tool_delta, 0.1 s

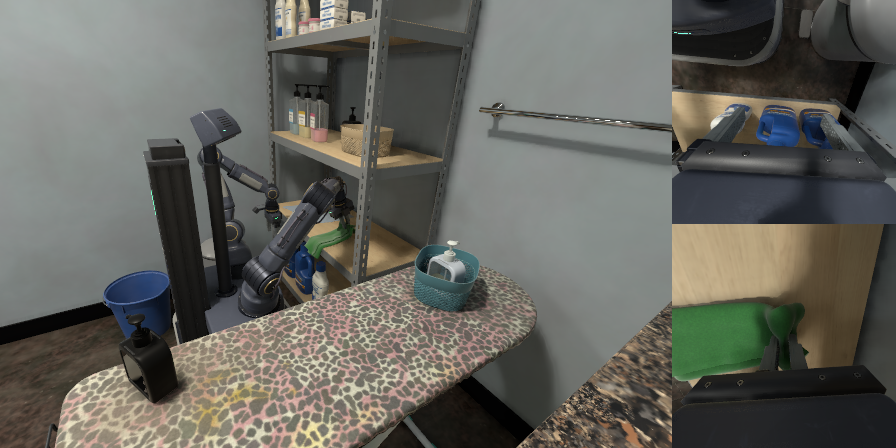R 76 610 1368, 30 94 19, 80 -35 49, 13. L -290 710 1453, 0 100 0, -53 0 85, 110. Camera 1197, 2 41 91, 100 -4 0

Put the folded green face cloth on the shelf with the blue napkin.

R499509503500500500494 L500500500
